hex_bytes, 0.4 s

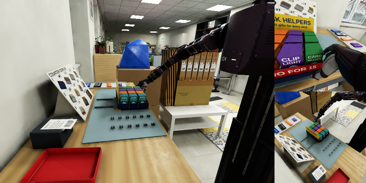R 37 322 1030, -26 85 -46, -91 -6 40, 41, tips 13 3 104, 13 76 105, 6 37 63, -9 33 55, -18 33 50. Base. Camera 386, 1 30 95, 100 -4 0

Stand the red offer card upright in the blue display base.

73176461D8008008007408017E28007FF81D800800800800800800800800800800800800800
